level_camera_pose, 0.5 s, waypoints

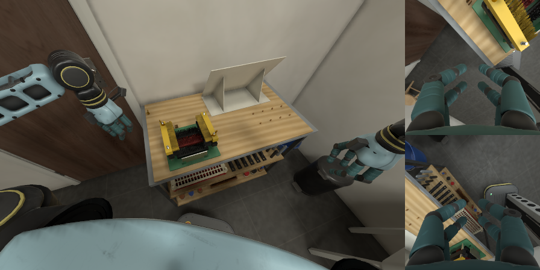R 404 378 154, 0 100 0, -30 0 -95, 20, tips 18 -18 131, 19 18 131, -19 18 131, -19 -18 131. L -286 379 287, 0 100 0, 91 0 -42, 20, tips 19 18 131, 19 -18 131, -19 -18 131, -19 18 131. Base. Head 11 54. Camera 611, 0 81 58, 100 0 0
R601595289500600500470500405020t500500500i500500500m500500500r500500500 L428595322500600500591500458020t500500500i500500500m500500500r500500500 B500500500 E500500

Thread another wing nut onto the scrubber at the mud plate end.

R601594288500600500470500405020 L428595321500600501591500458020t500499500i500499500 B526497447 E499500
